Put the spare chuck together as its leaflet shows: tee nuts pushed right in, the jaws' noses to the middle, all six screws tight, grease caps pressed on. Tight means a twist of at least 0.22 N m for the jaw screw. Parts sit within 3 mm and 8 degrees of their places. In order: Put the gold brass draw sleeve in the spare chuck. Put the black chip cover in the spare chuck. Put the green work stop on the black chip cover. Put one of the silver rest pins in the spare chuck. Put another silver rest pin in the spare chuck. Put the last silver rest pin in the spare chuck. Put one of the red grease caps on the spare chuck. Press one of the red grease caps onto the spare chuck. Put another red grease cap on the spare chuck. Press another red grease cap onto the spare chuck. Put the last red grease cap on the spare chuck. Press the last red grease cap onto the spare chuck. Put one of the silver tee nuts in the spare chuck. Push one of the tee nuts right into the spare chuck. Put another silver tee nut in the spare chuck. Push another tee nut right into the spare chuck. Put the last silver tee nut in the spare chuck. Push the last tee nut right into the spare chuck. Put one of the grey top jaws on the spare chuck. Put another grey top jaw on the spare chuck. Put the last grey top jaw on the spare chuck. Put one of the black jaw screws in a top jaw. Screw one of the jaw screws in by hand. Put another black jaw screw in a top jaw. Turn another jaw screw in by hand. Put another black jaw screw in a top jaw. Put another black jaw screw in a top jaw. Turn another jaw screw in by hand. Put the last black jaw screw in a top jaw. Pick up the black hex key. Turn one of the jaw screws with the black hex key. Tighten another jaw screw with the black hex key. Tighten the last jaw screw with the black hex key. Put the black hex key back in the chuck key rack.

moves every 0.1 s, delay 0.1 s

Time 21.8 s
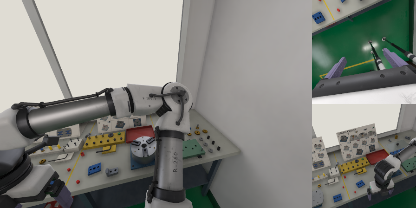C527 R429586282500600501599500511110e511531319 E494527

hold
R500501506501500500500e500506504
R500502515503500500500e500515510
R501503528505499501500e499528518
R501504539508499501500e499540524
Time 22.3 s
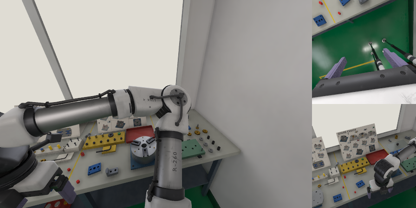C527 R429586288499600505599500511110e511537323 E494527

R501505545509499501500e502537520
R501505547509499502500
R501504547510499502500
R501504547510499501500
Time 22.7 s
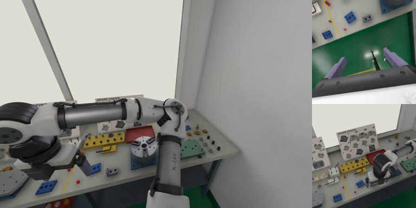C527 R430588307497598517599501513110e514548329 E494527

R500505547510499501500
R500506547509499501500
R501505547510499502500e514505499
R501505547510499502500
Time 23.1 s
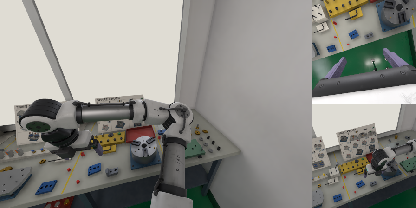C527 R430591329494595531599501515110e519552329 E494527

R501504547510498501500
R501504547509498501500e510505498
R501505546509499502500
R501504546510499502500
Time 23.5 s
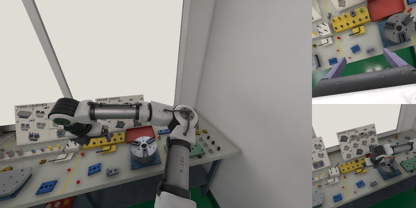C527 R430592346492591541599501517110e524554328 E494527

R501504546510499502500e507505500
R501505547510499502500
R501505547510499502500
R501504546510499502500e504507500
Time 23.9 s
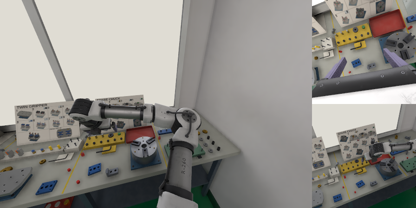C527 R431595366490584553598501518110e526558329 E494527

R500503546510499501500
R500503546509498501500
R500503546509498502500e501508502
R501504546510499502500
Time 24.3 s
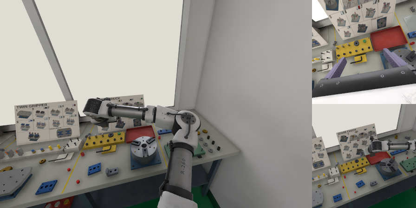C527 R431596385487576563598500520110e527561330 E494527

R501503538509499502500
R500502525506499501500
R500500513e500500500
hold
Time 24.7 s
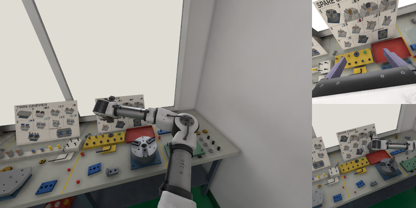C527 R432597396486570569598499521110e526563330 E494527

hold
hold
R500501502
R499503508
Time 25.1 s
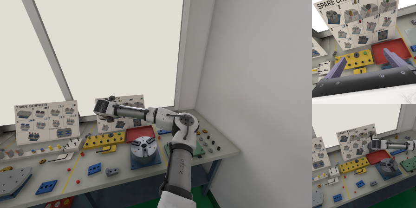C527 R432597397486570570598499521110e526563330 E494527

R498506516
R499510526501499500500
R499513534502499501500e492510505
R499515537
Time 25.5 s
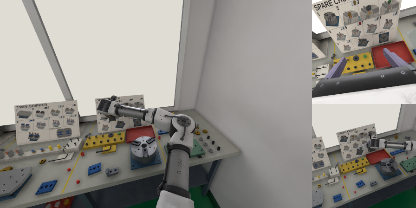C527 R431601407485570570598499522110e524567332 E494527

R499515537501499500500
R499514537502499500500
R499513537e485511505
R499513537502499501500
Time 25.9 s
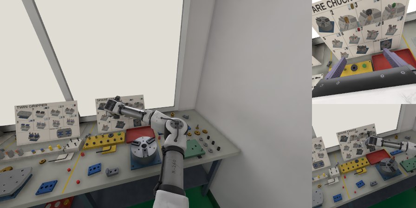C527 R431607423484568571597499523110e518572334 E494527

R498514537
R498515537501499500500e479511505
R499514536502499500500
R499510527
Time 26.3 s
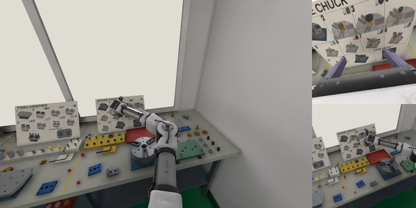C527 R430615438483567572597499524110e509579337 E494527

R499508516
R499502507
hold
R500499500
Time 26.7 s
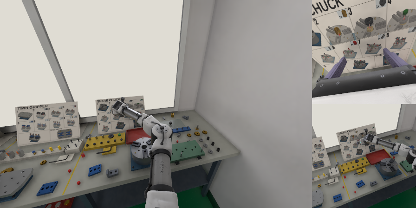C527 R430617442482567573597499524110e506581337 E494527

hold
E502500
E517503
E545508
E579515
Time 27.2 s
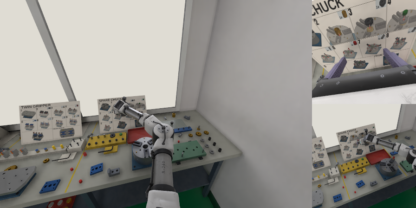C528 R443617446487566574598499518110e512581337 E497528

E610521
E631524
E638525
E630524
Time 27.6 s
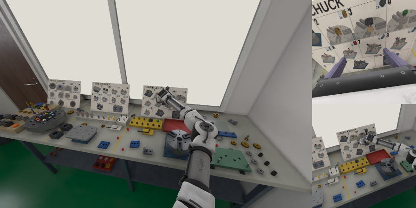C533 R553615447524566571595499469110e562579318 E526533

E607520
E572514
hold
hold
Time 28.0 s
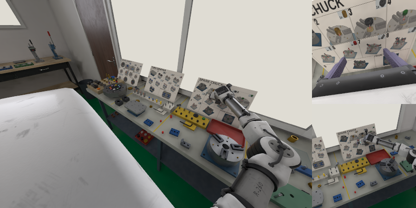C537 R629614413548566557577499436110e589578290 E548537

hold
hold
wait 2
R500500499
R497498492498500502500
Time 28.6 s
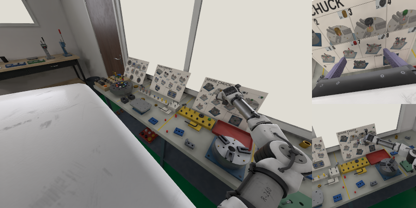C537 R632614411549566556576499435110e591578288 E549537

R492497482495501504500
R487494471493502507500
R483492463491502509500e510487478
R482491459489502510500
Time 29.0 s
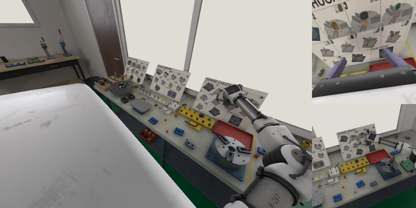C537 R627610398543577548574500433110e594573281 E549537

R482491457488502510500
R482491457489502511500e508487479
R481493456489502511500
R482496456489502510500
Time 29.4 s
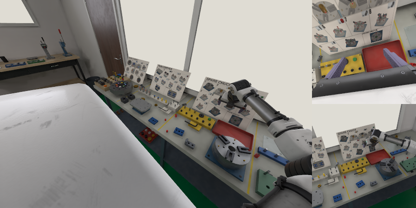C537 R620608382533587536573500431110e597570271 E549537

R484500456489502510500e505494479
R486502456490502510500
R487504455491502509500
R488506455491503509500
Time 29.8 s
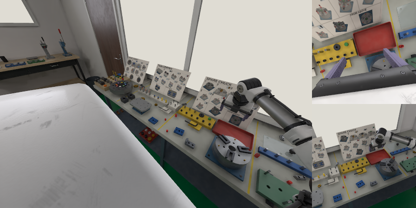C537 R613607364522595523571500429110e600567261 E549537

R488510455491503510500e506502474
R489511455491502510500
R490511454491502509500
R489512455491502509500
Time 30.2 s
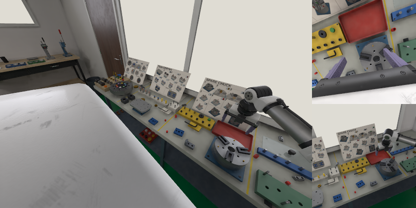C537 R609614345510599510568500427110e602571250 E549537

R490511458492502509500e501505474
R492508468494502507500
R496505479495501504500
R498501491
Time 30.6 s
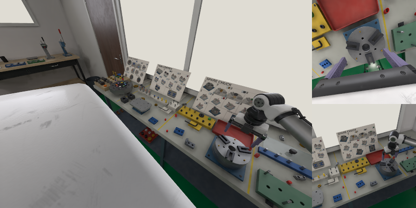C537 R605615331501600502567500425110e602571241 E549537

R499501497499500501500
hold
hold
E494501
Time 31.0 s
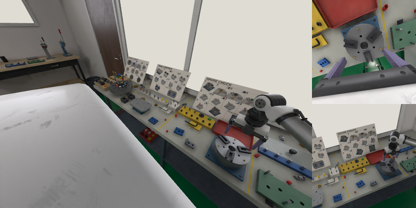C537 R605615330500600501567500425110e602571241 E549537

E474504
E444508
E411513
E381518
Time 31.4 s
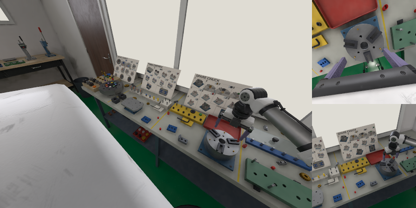C539 R585615348500600501579500439110e599571260 E538539

E359522
E347524
E346524
E355522
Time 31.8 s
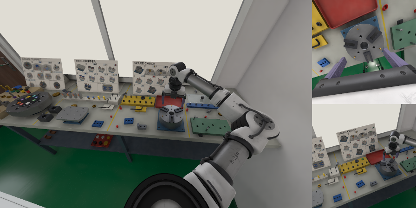C544 R502613378500600501600500495110e564569313 E503544

E375519
E404515
E440509
hold
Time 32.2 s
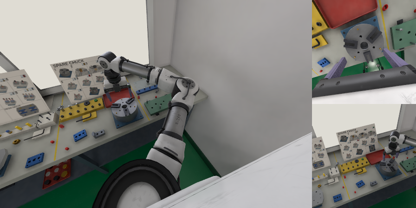C548 R435612364499600501591500542110e520568335 E476548

hold
hold
hold
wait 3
B502498500
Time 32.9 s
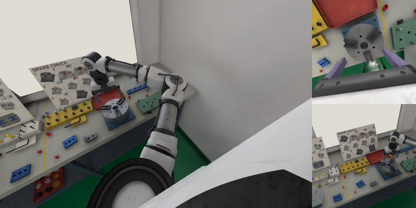C549 R432612363499600501590500544110e518568335 E474549

B505494502
B510488503
B515482504
B520477505
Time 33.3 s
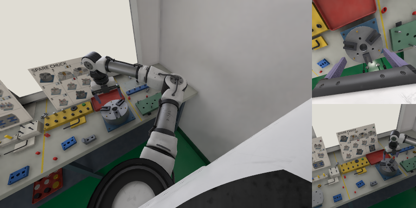C549 R432612363499600501590500544110e518568336 E474549

B524473507
B528469508
B531465509
B534461509
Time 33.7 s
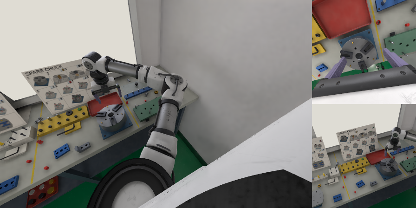C549 R432612363499600501590500544110e517568333 E474549

B536459510
B537458510
B538457511
B538457511
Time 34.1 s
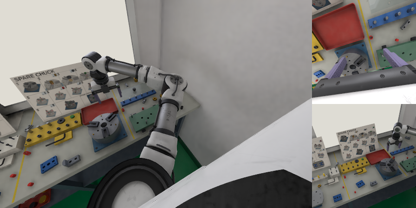C549 R432612363499600501590500544110e518568336 E474549

B538457511
B537458510
B536460510
B533462509
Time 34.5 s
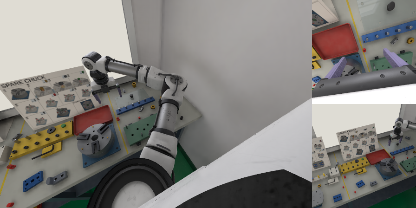C549 R432612363499600501590500544110e517568335 E474549

B530465508
B527469508
B523474507
B519479505
